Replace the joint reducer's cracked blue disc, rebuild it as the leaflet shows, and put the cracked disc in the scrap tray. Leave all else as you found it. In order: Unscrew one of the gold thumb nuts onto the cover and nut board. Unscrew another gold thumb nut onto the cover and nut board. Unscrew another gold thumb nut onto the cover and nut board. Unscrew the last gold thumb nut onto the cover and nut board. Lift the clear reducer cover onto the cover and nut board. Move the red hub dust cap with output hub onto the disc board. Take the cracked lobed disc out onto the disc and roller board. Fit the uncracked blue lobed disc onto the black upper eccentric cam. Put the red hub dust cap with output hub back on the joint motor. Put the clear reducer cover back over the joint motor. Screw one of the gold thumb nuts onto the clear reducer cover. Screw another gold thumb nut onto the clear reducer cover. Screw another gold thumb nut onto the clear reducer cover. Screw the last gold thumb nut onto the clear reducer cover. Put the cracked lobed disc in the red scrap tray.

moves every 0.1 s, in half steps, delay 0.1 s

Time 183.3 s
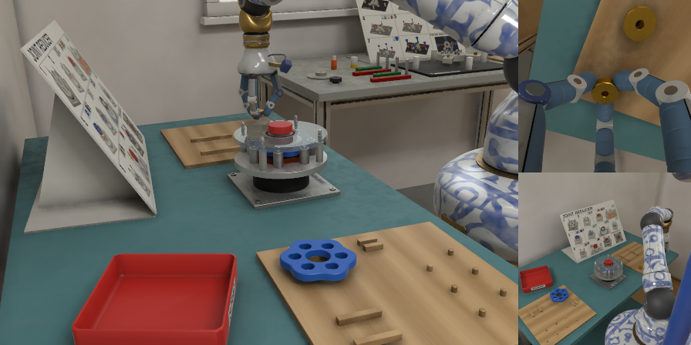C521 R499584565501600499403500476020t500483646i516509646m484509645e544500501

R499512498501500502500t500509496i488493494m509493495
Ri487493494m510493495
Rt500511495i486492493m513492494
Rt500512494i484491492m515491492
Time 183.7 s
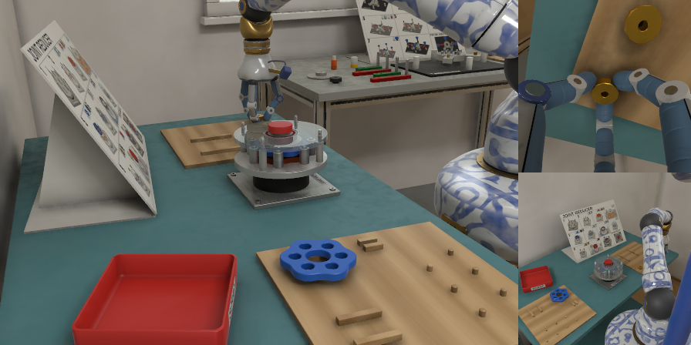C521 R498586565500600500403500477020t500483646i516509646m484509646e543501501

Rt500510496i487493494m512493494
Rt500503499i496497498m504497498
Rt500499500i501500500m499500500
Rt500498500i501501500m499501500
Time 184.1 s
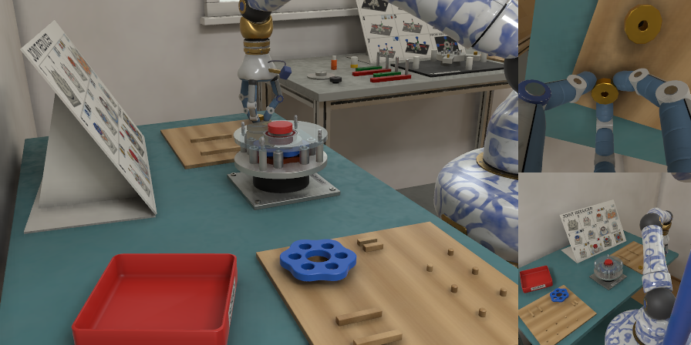C521 R498586565500600500403500477020t500482646i516509646m484509646e543501501

R500506500t500498500i502501500m499501500
R500504500t500497500i502501500m498501500
R499500498t500493501i506503501m494503500
R499494498t500490501i508505501m492504501
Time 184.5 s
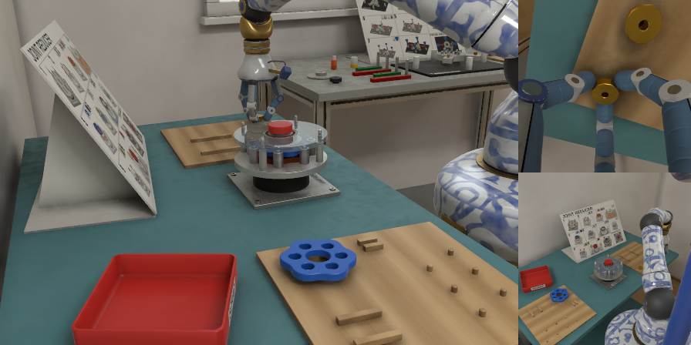C521 R498586565500600500403500477024t500481645i517510645m482510646e543501501

R499486498t500490501i509505501m493504501
R500476500t500495501i504503501m497502501
R500472500t500499500i501500500m500501500
R500476500t500502500i499499500m501500500
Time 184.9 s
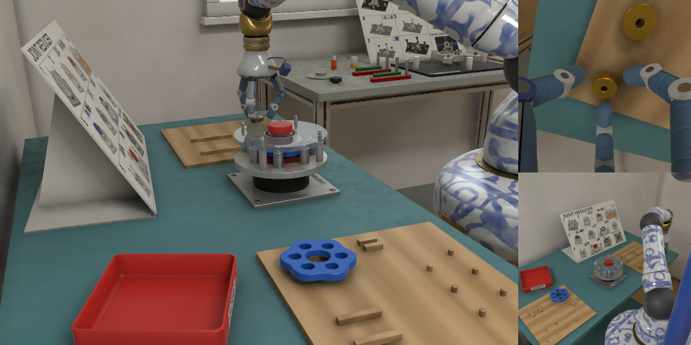C521 R498583565500600500403500477043t500470647i525515647m475514647e544500500

R500482500
R500488500
hold
hold
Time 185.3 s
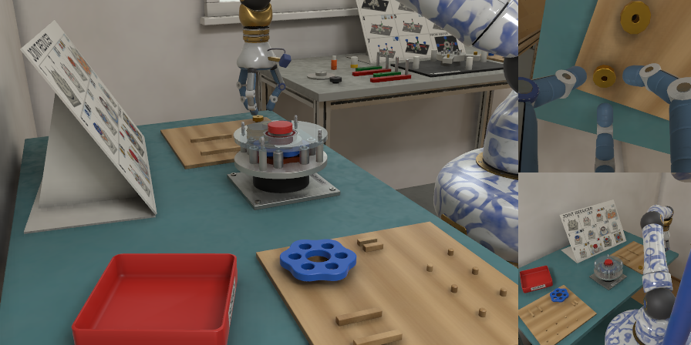C521 R498579565500600500403500477040t500472647i525514647m476514647e545498500

hold
R502486487500496500500t500494500i505503500m495502500
R503470467500492500500t500488500i510506500m490505500
R507456435500486500500t500484500i514508500m486508500
R509450408500482500500t500483500i515509500m485509500e521434424
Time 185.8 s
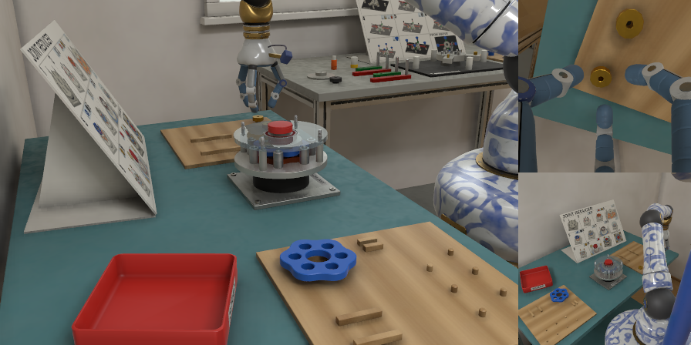C521 R499576562500600500403500474050t500467647i529516647m472516647e546495497

R510448390499480498500t500483500i516509500m484509500
R510448383499480498500t500483500i516510500m484509500
R512448382499478498500t500482500i516510500m484510500
R513450379499478498500t500482500i516509500m484510500
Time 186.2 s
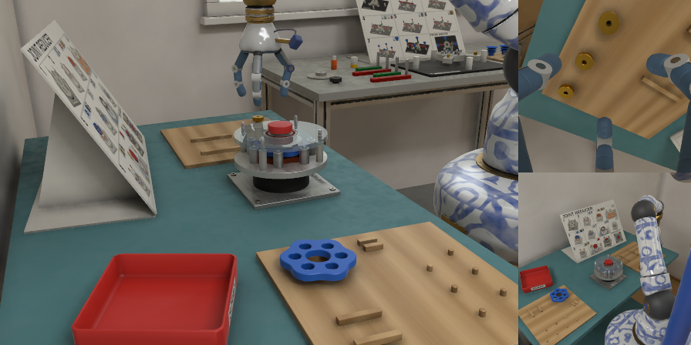C521 R501566540499600501408499461093t500445647i547527647m453527647e553480481

R513456379499478498500t500483500i516509500m484509500
R513462377499478498500t500484499i514508499m486508499
R512472375499478498500t500491499
R511484373498480497500t500496500
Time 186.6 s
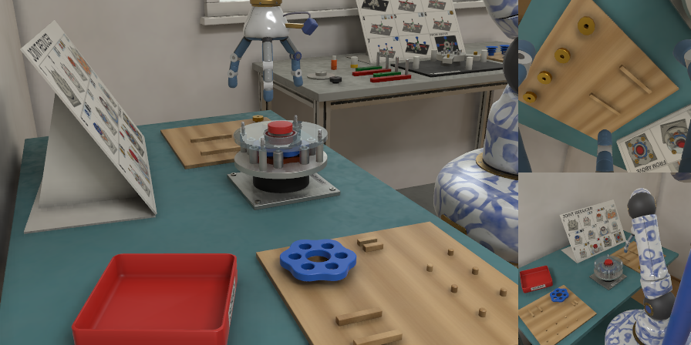C521 R503556514499600501416499446140t500422647i567539647m433539647e567468468

R510490372498480497500
R512492371499478498500e547480469
R514494381499478498500e540486473
R511500397497480499500
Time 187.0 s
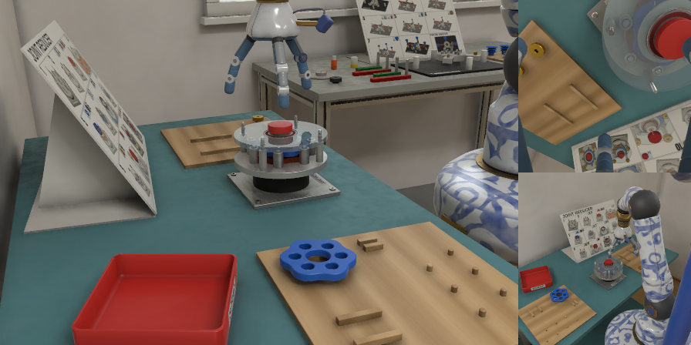C521 R506554487499600501425500434142t500418647i571541646m429541646e578462460

R507508428497484499500
R503514456499490498500
R502512480
R501504494498498501500
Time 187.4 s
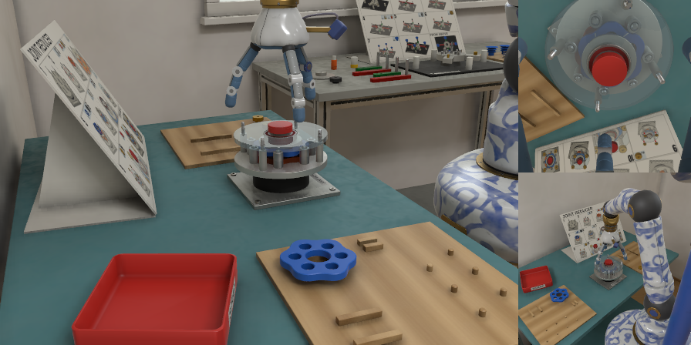C521 R508555471500600501434500425142t500418647i571541646m429541646e582461457

hold
hold
hold
Rt500495497i504502498m496502498
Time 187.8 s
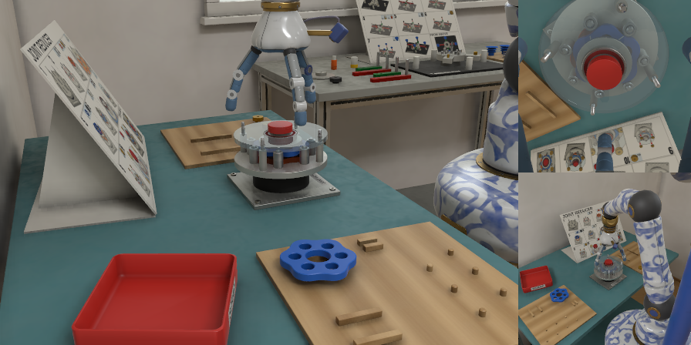C521 R508556470499600500434500425142t500418647i571541646m429541646e583461457

Rt500486492i512507493m488507493
Rt500479485i520511486m480511486
Rt500479484i520512485m480512485
Rt500486488i514508488m486508488
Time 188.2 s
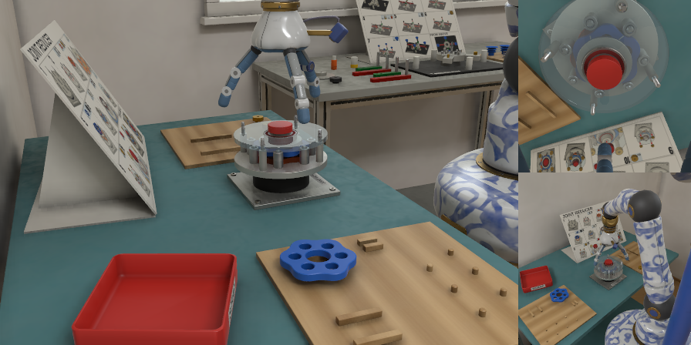C521 R508556470499600500434500425142t500401636i585549638m415549638e582461457

hold
hold
hold
R498520501t500503502i497498502m503498502
R498538501t500509507i492495506m508495506
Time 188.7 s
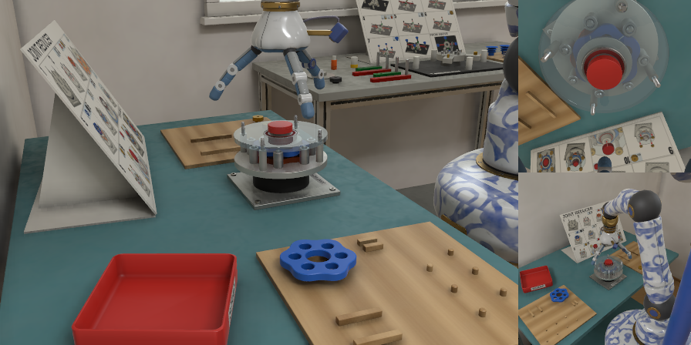C521 R508556470499600500434500425142t500391627i595555629m406554630e582461457

R500546500t500512510i489493509m511493509
R500542500t500512509i490494507m509495507
R500538500500500500500t500502501i497498502m503498502
R500534500t500501501i497498503m503498502
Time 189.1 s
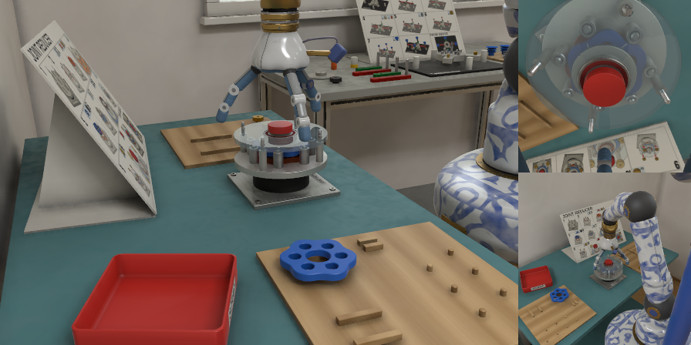C521 R508564470499600500434500425142t500403637i585548637m416548637e578463456

R500520500t500499499i498499501m504498502
Rt500506503i491495505m510494506
Rt500501501i499500500m501500500
Ri498499501m501500500
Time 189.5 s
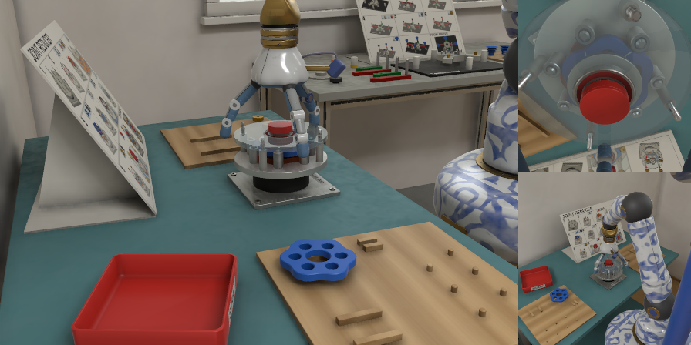C521 R508569470500600500434500425142t500404637i580546640m421546640e576464455

Ri502501500m498501500
Rt500504503i498499502m501499502
Rt500505504
Rt500505504i496498503m505497503
Rt500505503i496498503m505497503
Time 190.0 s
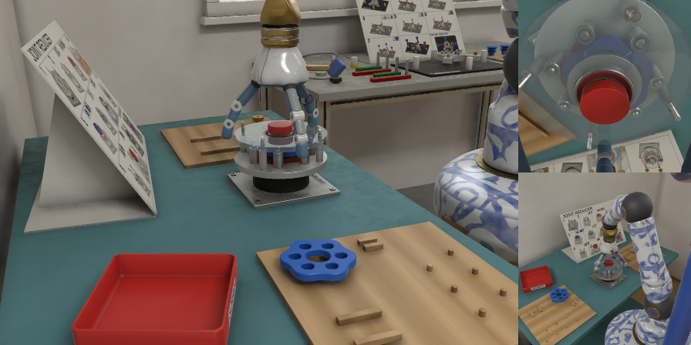C521 R508569470500600500434500425142t500408641i578545642m422545642e576464455

Rt500505503i496498503m505498503
Rt500505502i495497503m503498502
Rt500504502i495497503m499501500
Rt500503502i499500500
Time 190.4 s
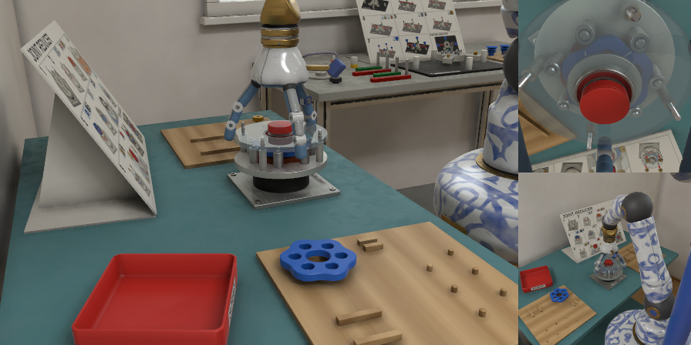C521 R508569470500600500434500425142t500414644i574543645m425543644e576464455

Rt500502501i493496503m508496503
Rt500511503i482489506m519489506
Rt500519505i471483508m529483508
Rt500521505i470482507m528484507
R501498502i470483507
R500496500
R500492500
R500488500i471482507
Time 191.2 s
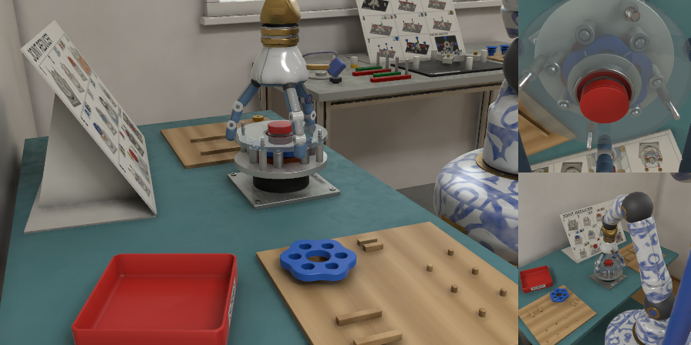C521 R508568470500600500434500425142t500416645i571541646m428541645e576464455

R500484500
R500482500
R500476500
R500474500
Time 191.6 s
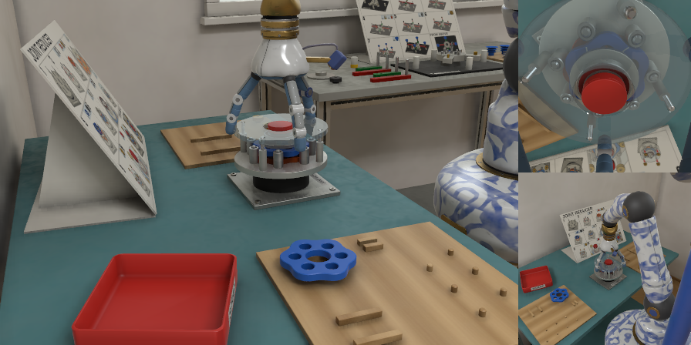C521 R508565470500600500434500425142t500416645i572541646m428541645e578463456

R501472502
R501472502
R500480500
hold
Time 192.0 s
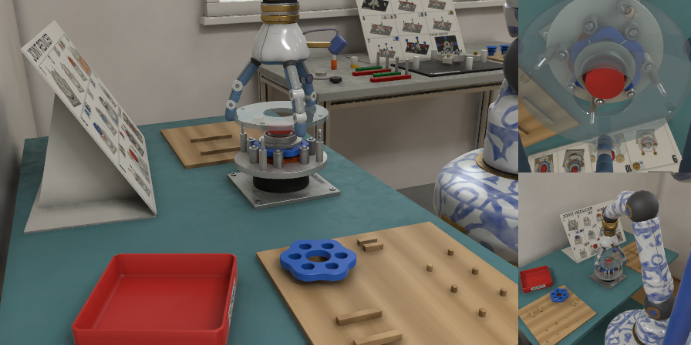C521 R508559470499600500434500425142t500416644i572541646m428541645e580462457

hold
hold
R492484514i472482507m527484507
R482474532
R464478564
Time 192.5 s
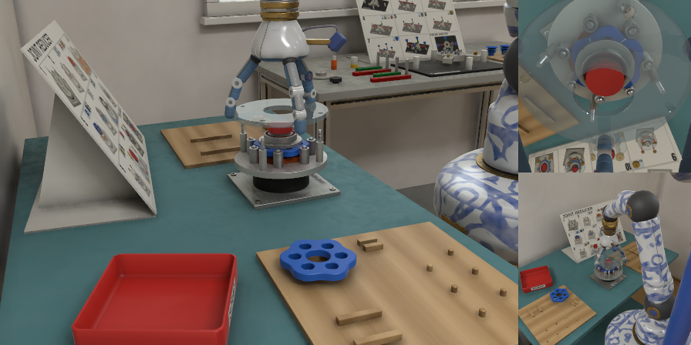C521 R507558471500600500434500425142t500416644i572541646m428541645e581462457

R447488594
R437494612
R435498615
R435508615e414552536
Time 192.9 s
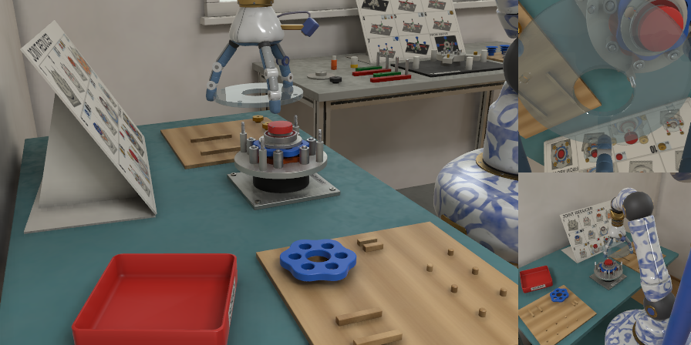C521 R497555489500600499434500425142t500416644i572541646m428541645e569467461

R437522612
R445550597
R454580585
R464598564
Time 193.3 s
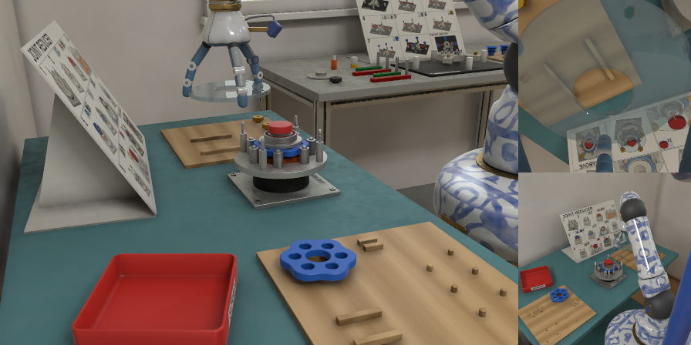C521 R484560512501600499434500425142t500416644i572541646m428541645e551480470

R473602547t501520506i473481507m526484507
R484584527
R493562511
R498542501
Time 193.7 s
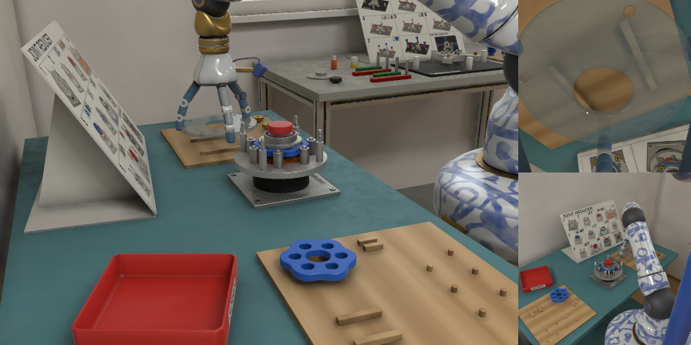C521 R478581523500600499434500425142t500415644i572540646m428541646e541493479

R500528500
R500512500
hold
hold
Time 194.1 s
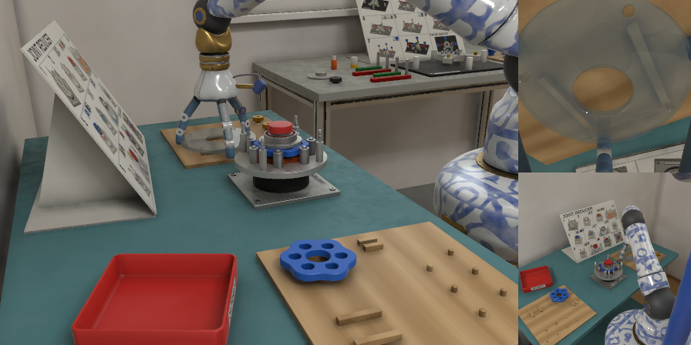C521 R478587523500600499434499425142t500415644i572540646m429541646e540495480

R500504500t501511504i486492505m512492505
Rt500501500i500500501m500500501
R500502500t500499500i501500500m499500500
R500502500502500499500t500498500i501500500m499500500
R500500500t500498500i501500500m499500500
R500496500t500498499i501501499m499501499
R500490500t500495496i505504496m495504496
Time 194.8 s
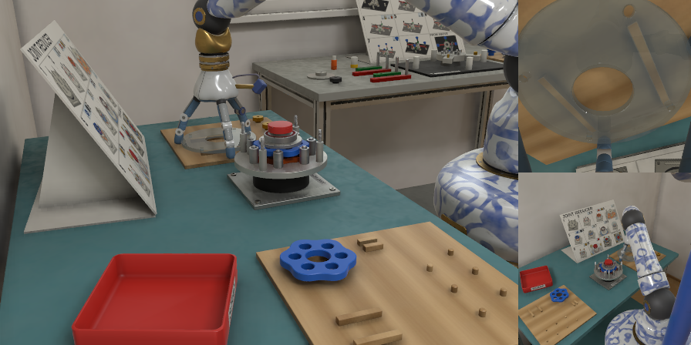C521 R478587523500600500434500425142t500412644i575541645m426542645e540495479

R500484500t500493494i509507492m492505493
R502478499t500495497i506505495m494504495
R502474499t500498499e504492491
R500474500i499500500
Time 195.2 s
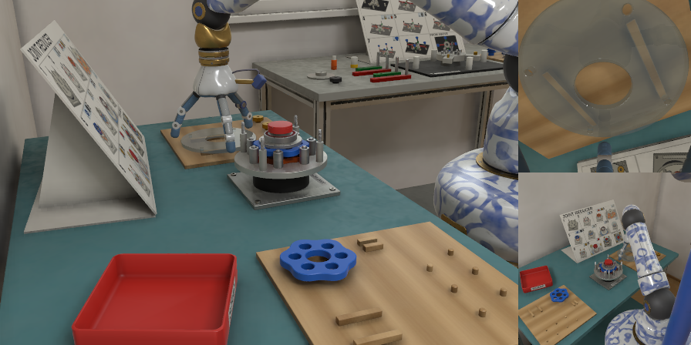C521 R478584523500600500434500425142t500405639i582547639m420546640e540494479

R499480498t500501500i499500500
R500488500
hold
hold
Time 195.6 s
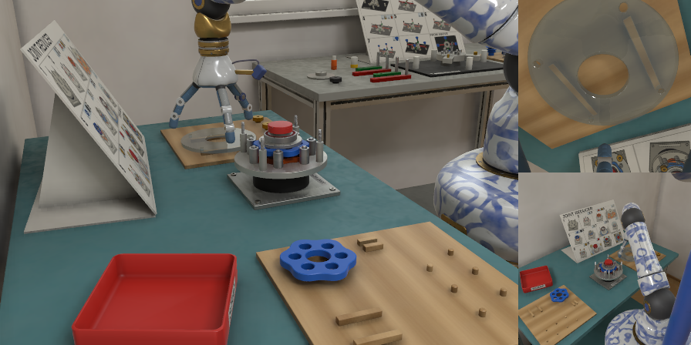C521 R478579523500600500434500425142t500406639i581547639m419547639e541492478

hold
R503482493t500505503i496498503m504498503
R508460483t500510507i492495507m509495507
R519432467t500511507i491495507m510494507
R530414449t500510505i490494505m510494505
